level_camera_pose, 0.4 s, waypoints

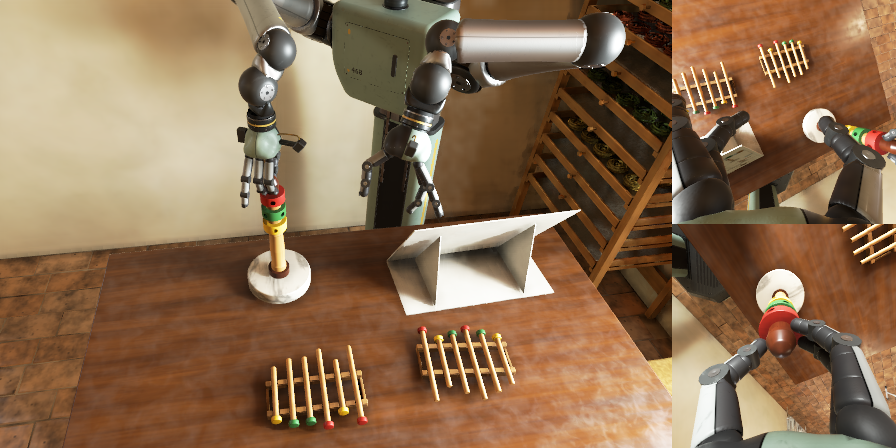R -140 697 885, 1 100 -4, -26 -3 -97, 35, tips 0 -28 145, 23 17 147, 0 24 147, -23 80 144. L 119 633 760, -29 87 -40, -94 -19 27, 81, tips 0 51 145, 23 -102 129, 0 -48 146, -23 -103 129. Base. Camera 1036, 1 68 73, 100 -2 0
R465674471501600496474497403035t500500500i500500500m500500500r500500500 L530658440471587460406481527081t500500500i500500500m500500500r500500500 B500500500

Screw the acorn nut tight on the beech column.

R465674470504600499559497419041t500498500i500511500m500503500r500522486 Li500501501r500501500
